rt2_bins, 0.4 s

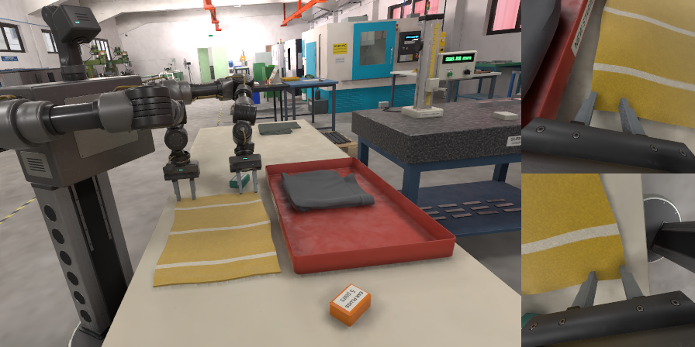R 289 118 16, 0 0 -100, -86 -51 0, 40. L 474 225 19, 30 -49 -82, -86 -51 0, 40. Base. Camera 960 -633 444, -42 84 -35, 90 43 -7

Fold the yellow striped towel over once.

0 130 129 128 128 128 126 170 126 127 128 128 127 128 181 128 128 128
